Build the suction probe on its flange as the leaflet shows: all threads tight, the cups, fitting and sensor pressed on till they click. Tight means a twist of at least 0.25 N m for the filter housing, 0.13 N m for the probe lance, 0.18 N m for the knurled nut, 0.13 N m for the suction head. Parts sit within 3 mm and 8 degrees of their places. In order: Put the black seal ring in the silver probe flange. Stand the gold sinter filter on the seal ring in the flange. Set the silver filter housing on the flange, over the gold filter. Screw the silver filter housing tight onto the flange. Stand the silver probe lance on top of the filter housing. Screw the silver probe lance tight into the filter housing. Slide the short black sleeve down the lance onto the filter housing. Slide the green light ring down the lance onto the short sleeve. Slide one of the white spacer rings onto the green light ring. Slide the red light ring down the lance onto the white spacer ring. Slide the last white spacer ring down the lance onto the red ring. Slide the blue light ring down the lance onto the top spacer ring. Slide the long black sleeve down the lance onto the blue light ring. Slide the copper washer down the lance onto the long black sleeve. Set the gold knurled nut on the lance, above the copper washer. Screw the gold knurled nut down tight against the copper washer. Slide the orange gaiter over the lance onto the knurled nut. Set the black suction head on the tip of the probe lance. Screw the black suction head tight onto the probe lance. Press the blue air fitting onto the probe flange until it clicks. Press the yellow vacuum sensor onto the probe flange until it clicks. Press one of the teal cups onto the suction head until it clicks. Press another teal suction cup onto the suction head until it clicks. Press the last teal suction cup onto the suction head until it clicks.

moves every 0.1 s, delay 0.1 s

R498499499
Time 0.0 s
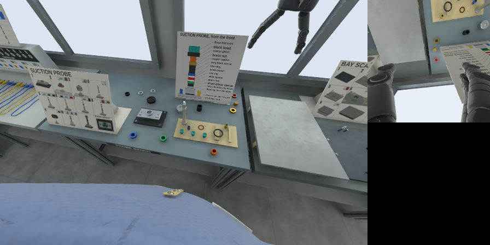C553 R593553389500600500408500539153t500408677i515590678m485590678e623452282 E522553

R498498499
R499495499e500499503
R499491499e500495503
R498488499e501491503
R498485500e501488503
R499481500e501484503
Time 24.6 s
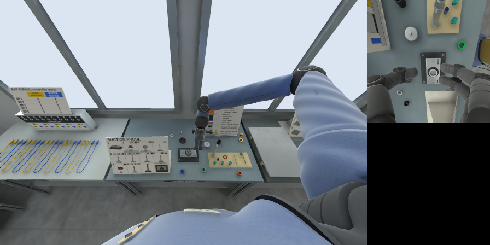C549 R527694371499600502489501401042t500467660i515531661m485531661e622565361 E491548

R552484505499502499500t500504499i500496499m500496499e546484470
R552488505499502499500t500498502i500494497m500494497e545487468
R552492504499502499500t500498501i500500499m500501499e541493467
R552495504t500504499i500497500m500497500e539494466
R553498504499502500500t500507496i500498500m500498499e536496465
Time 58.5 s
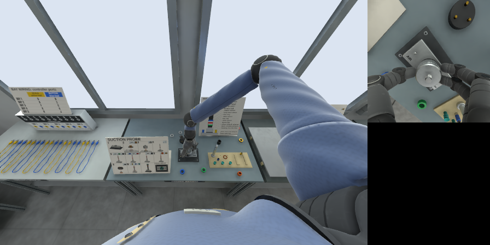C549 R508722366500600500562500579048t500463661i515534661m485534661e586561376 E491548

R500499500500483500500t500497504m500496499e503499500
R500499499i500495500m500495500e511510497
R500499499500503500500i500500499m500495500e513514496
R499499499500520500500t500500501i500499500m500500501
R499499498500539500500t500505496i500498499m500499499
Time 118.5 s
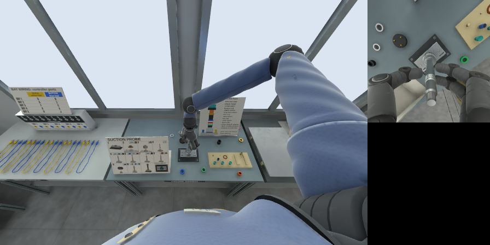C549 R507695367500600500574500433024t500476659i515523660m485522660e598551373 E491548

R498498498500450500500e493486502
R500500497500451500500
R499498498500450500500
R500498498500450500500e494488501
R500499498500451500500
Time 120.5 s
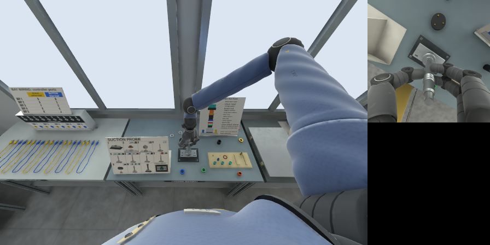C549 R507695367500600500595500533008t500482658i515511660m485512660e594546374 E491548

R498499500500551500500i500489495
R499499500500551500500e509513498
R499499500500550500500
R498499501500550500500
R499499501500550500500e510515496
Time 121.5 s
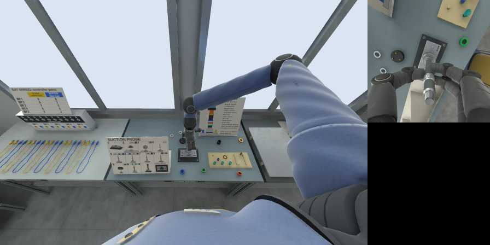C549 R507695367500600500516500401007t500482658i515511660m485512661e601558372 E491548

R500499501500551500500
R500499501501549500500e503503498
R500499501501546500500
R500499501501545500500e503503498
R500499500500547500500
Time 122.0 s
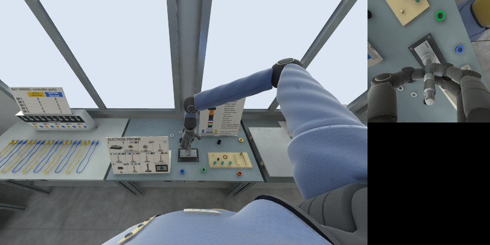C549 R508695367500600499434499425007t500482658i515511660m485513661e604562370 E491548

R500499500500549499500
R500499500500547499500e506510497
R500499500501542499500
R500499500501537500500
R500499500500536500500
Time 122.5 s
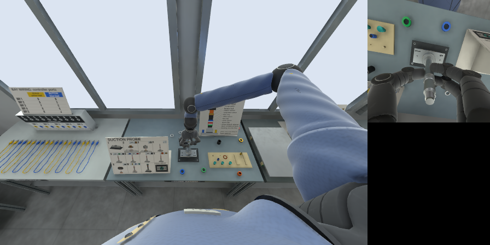C549 R508695367500600500400500496007t500482658i515511660m485512661e606567369 E491548

R500499500500528499500e503503499
R500499500500514499500
R500499500
hold
hold
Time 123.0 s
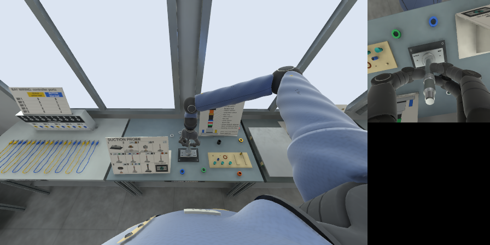C549 R508695367499600500404500528007t500482658i515511660m485512661e607569368 E491548

R501499500500514499500
R500499499500529499500
R500499499500536499500
R500499499500534500500e503507497
R500499499500522500500
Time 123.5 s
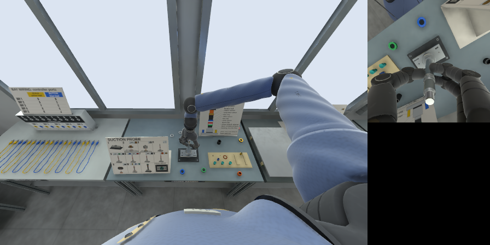C549 R508695366500600500422500563007t500482658i515509660m485513661e608572368 E491548

hold
Rm500486492
hold
R499499499500500500500
hold
hold
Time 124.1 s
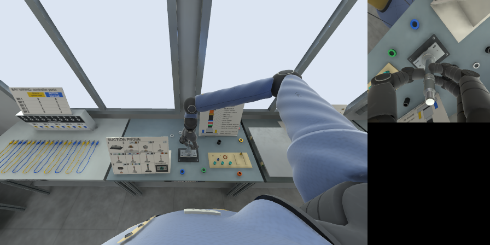C549 R508695366499600501431499572006t500482658i515508660m485513661e608573367 E491548

hold
R499499499500500500500
hold
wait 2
Rt500511495i500492495
R500499499499502499500t500505498i500496498m500494497e499496501
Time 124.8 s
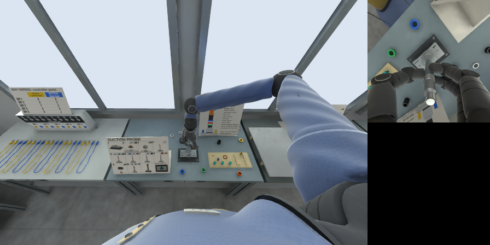C549 R507695366499600501431498572006t500482658i515508660m485513661e609573367 E491548

R500499499499504499500t500499500i500501500m500500501e495491503
R500499499499504499500t500498500i500502500m500501500e496490503
R500497500500504499500t500497500i500503500m500503500e498488503
R501491500t500496500i500504500m500504500
R501483500t500494500i500512500m500507499
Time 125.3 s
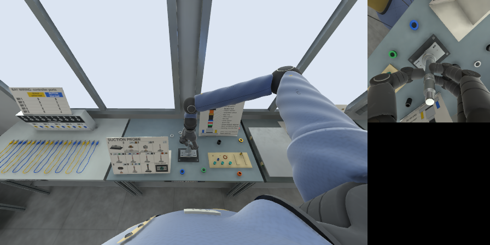C549 R508695366500600500434500575010t500480659i515510660m485514661e606568369 E491548

R500472499t500498500i500512499
R499464498t500501500m500503499
R498457498t500494500i500511500m500509500e504474500
R492455500m500509500
R476470504
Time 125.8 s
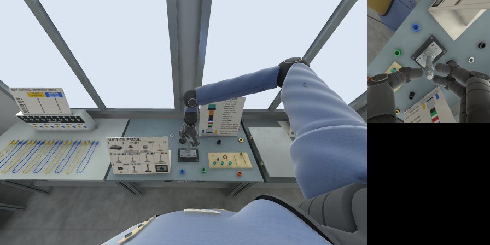C549 R507681366500600501435499576024t500476659i515524660m485522660e608559369 E491548

R460490508
R454508515499499499500e449484518
R455517521e450488516
R459523526500499500500
R464529525500499501500
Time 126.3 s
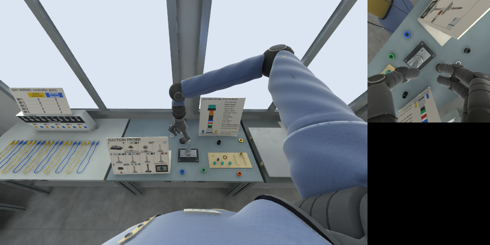C549 R490677373500600500434501575038t500469659i515529660m485529660e588551376 E491548

R467529528501499501500
R468533528e464521505
R468534529502499501500
R469534529502498501500
R470535528e468533499
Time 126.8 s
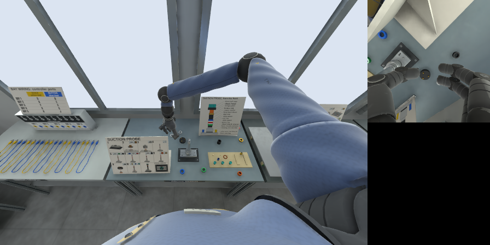C549 R471694390500600499433501574038t500469659i515529660m485529660e565563379 E491548

R470535528e467535497
R471535527501499501500e465530496
R472534526
R475530522502499500500
R480525517
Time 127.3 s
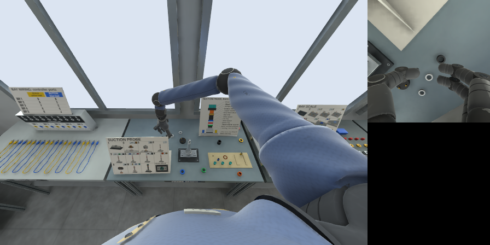C549 R457712403500600498431501573038t500469659i515529660m485529660e549577378 E491548

R485519513
R489514509
R494507504
hold
R500499499
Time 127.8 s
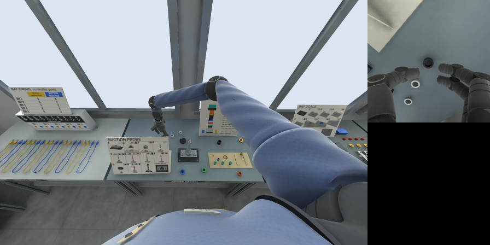C549 R451722410501600499431501572038t500469659i515529660m485529660e539584375 E491548

hold
hold
hold
R499508496
R498518493e493511496
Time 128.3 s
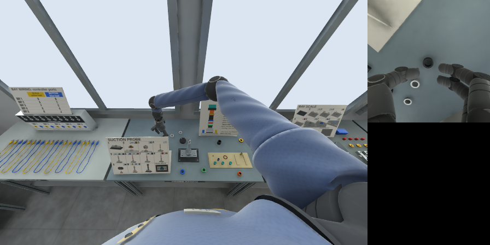C549 R451722410500600500431500572038t500469659i515529660m485529660e539584375 E491548

R498525493
R498526496t500506500i500496500m500495500
R499521498t500507500i500495500
R500513499501500501500i500495500m500495500
R500506499i500495500m500494500
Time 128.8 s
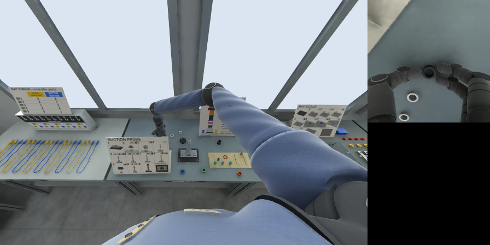C549 R450735408500600500431500572029t500475659i515526660m485526660e535591373 E491548

Ri500495500m500495500
Rt500501500i500495500m500494500
Rt500497500i500495500m500500499
Ri500495500
Rt500502499i500499499m500498499
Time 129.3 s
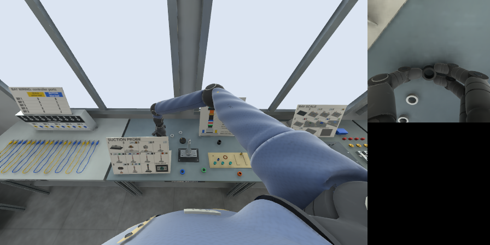C549 R450736408500600500431499572024t500474659i515520660m485522661e536592373 E491548

Rt500505498i500499499m500496499
Ri500501499
R500497499t500503499
R500491499t500503499i500499499
R501483498500498500500i500498499
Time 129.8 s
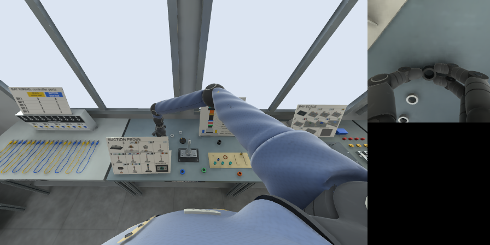C549 R450735408500600500431499572022t500476658i515520660m485521660e536592373 E491548

R507476494500491500500t500504499i500497499m500495499
R514471489500482500500m500495498e516473509
R522465486500473499500t500504498i500497499e523464510
R528460484500466499500t500505498i500496499m500495498e528457510
R532458482499462500500e532454509
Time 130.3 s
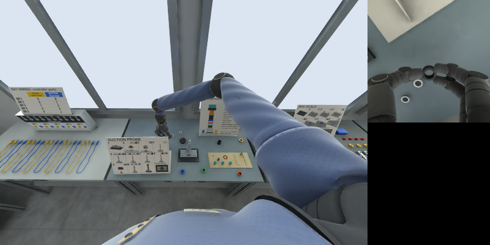C549 R457721404499600501413499549022t500476658i515520660m485520660e545580377 E491548

R534457482499461500500m500494497e531453507
R534457481499461499500e530454504
R534457481499460499500e529453502
R534457481499461499500e529454499
R534457481499461499500e530454496
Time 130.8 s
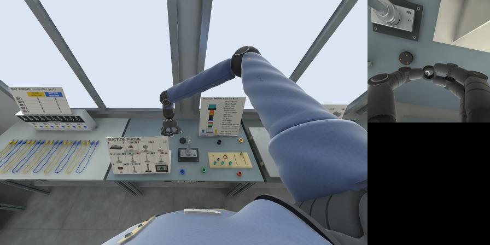C549 R475699394499600501402499479021t500476658i515519660m485520660e562554380 E491548

R534459480499461499500e529456494
R534462479499461499500e528460492
R534458479499461499500e529456490
R533460476499462499500e531462488
R532462473499462499500e539477487
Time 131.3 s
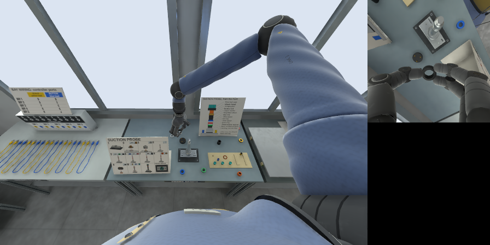C549 R493678384499600500439500421021t500476658i515519660m485520660e579530376 E491548

R530465473499463499500e538484487
R526472472499467499500e528483488
R519478474499473499500
R511489477499483499500
R505496482499491499500e511506498
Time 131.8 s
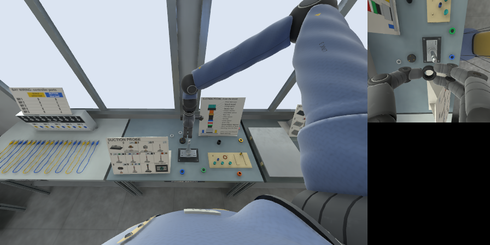C549 R506664371499600500492500400021t500476658i515519660m485520660e595518369 E491548

R502500489e508511500
hold
hold
hold
hold
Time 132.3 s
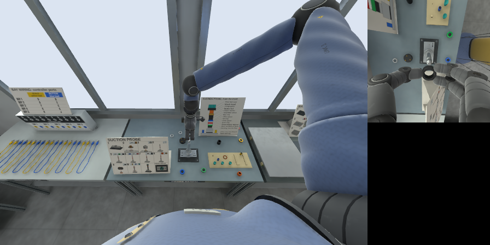C549 R507664367500600499497499400021t500476658i515519660m485520660e598519369 E491548

R499508498499500500500
R500518498498500501500
R501525498
R501526498499500501500e510532503
R500527498499500501500e513539502
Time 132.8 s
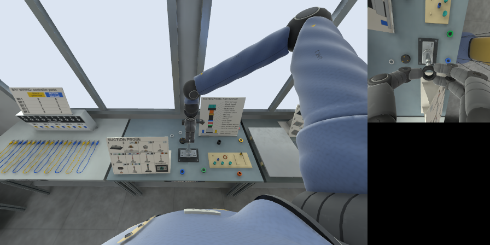C549 R507672367499600497497497400021t500476658i515519660m485520660e598525370 E491548

R500528498e509537502
R499528498e502528503
R498526498e499522503
R498527498e497519503
R500527499
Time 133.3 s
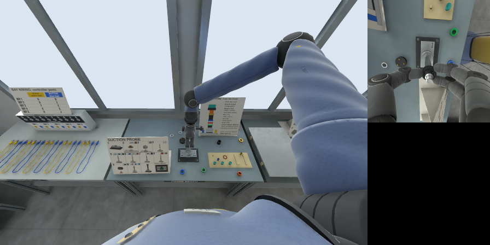C549 R507687366498600496497496400021t500476658i515519660m485520660e599541372 E491548

R500527499
R499525498e504529500
R499519498e509529498
R500514498e510524497
R500507499e505513498
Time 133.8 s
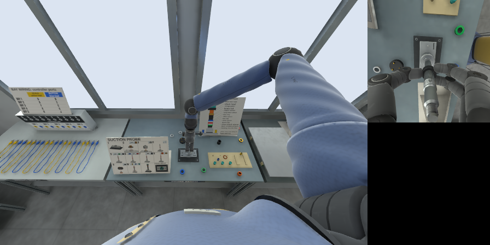C549 R508699366498600496497496400021t500476658i515519660m485520660e599553372 E491548

R499501499e505504499
hold
hold
R499499499500501500500t500503499i500498498m500495497
R499499499500503500500t500501500i500499500m500498499
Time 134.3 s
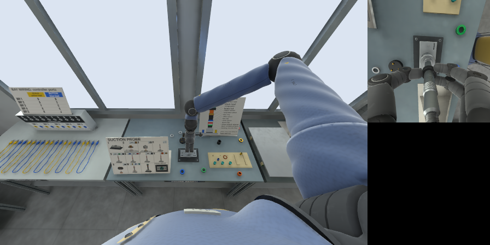C549 R508701366498600496497496400021t500476658i515519660m485520660e599556372 E491548

R499499499500504500500t500499500i500501500m500501500
R500497499500503500500t500498500i500502500m500502500
R500490499500502500500t500497500i500504500m500504500
R499481499t500496500i500505500m500505500
R499471498t500496500i500507500m500506500
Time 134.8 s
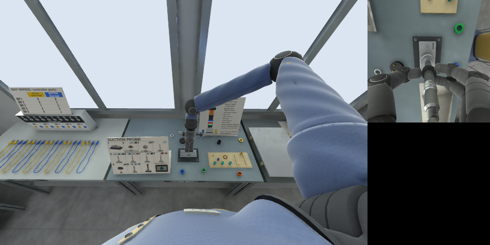C549 R508699366498600496492496400027t500473659i515522660m485523660e600556372 E491548

R499463498t500498500i500505500m500504500
R499453499e508469496
R501450498t500498500i500503500m500502500e508465495
R513462491500500499500t500497500i500504500m500504500
R525482484500499499500t500497500
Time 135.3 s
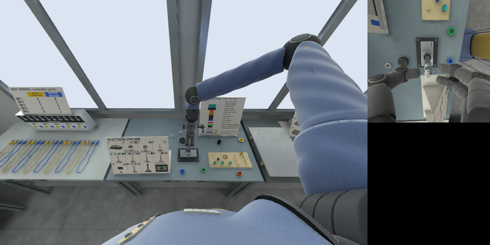C549 R509677366497600497492496400036t500470659i515528660m485528660e604542370 E491548

R531509476500499499500
R530528473501499499500
R526541470501499499500e518529493
R520544470501498499500
R517545471
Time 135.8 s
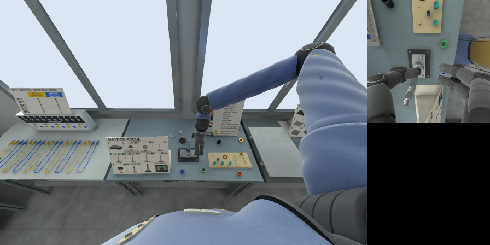C549 R523688354499600498494498400042t500468659i515531660m485531660e616546365 E491548

R516545471501499500500e512535493
R517545472501499500500
R515543473502498500500
R513538477e518543484
R512532481e521541481
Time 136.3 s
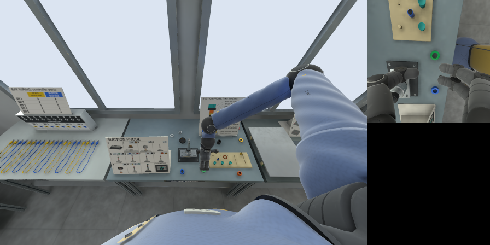C549 R532712340500600499497499400042t500468659i515531660m485531660e620565363 E491548

R510524486e521535480
R506517490501500500500e518531481
R502509494e513519487
Re506507494
hold
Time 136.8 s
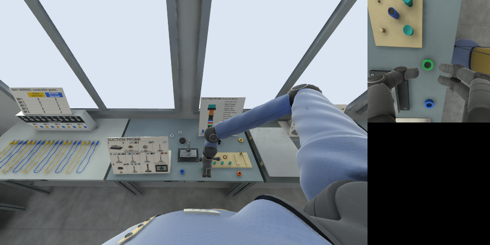C549 R535723335500600500497500400042t500468659i515531660m485531660e627582355 E491548

R499498499
hold
hold
R500508501
R500518502
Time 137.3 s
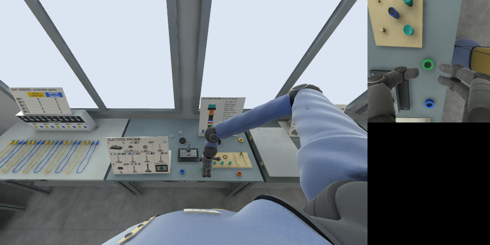C549 R536723335500600500497500400042t500468659i515531660m485531660e627582355 E491548

R500525502
R499524501t500506500i500495500m500495500
R499520499t500507500
R499513499i500495500m500495500
Ri500495500m500495500
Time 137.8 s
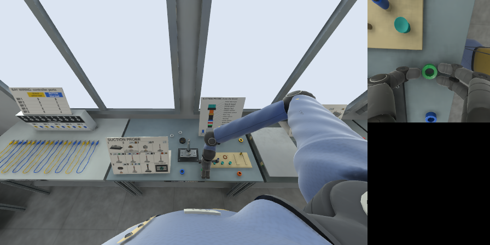C549 R536735335500600500497500400032t500473659i515527660m485528660e626589354 E491548

R499501498i500495500m500495500
Rt500496500i500495500m500500499
Rt500498499i500499499m500499499
Rt500501499i500499499m500498499
Rt500505498i500498498m500496499
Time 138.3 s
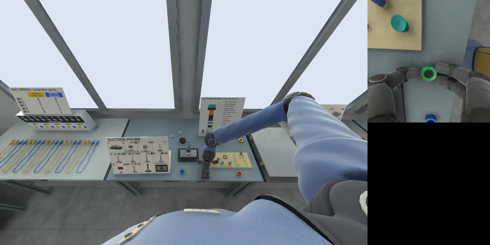C549 R536736335500600500497500400030t500471658i515523660m485525660e626591353 E491548

Rt500503499i500499499m500497499
R499498499i500498500
R499497499t500503499m500497499
R499491499i500497499m500496499
R499484500e502488502
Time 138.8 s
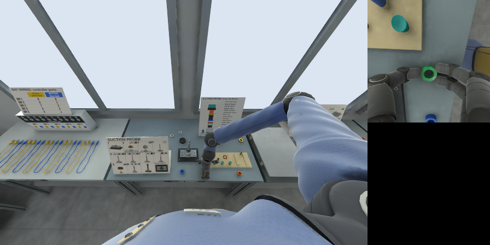C549 R536735335500600500497500400028t500473658i515522660m485524660e626590353 E491548

R496477504t500504499i500497499
R492471508
R488463512
R485458515i500497499m500496499
R484454517t500505498m500495498e491469512
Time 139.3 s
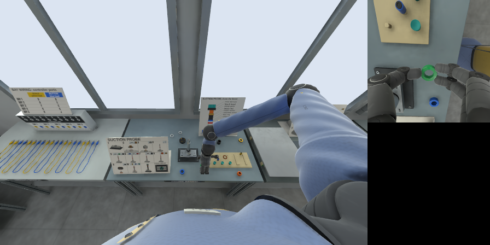C549 R532721340499600500497500400027t500473658i515522660m485524660e626582356 E491548

R484452517i500496498e491466512
R484451517e492466510
R484450517t500506498m500494498
R484450517
R483451517
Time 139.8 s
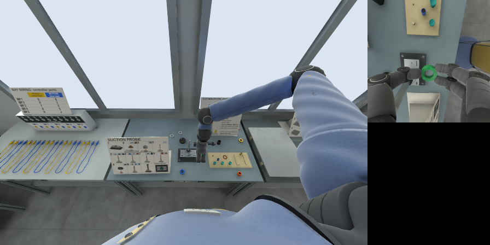C549 R525696349499600500497500400027t500474658i515522660m485523660e621566362 E491548

R482451518
R482452518e488466507
R482455519e487465506
R480458519e488469505
R481466518e484465505
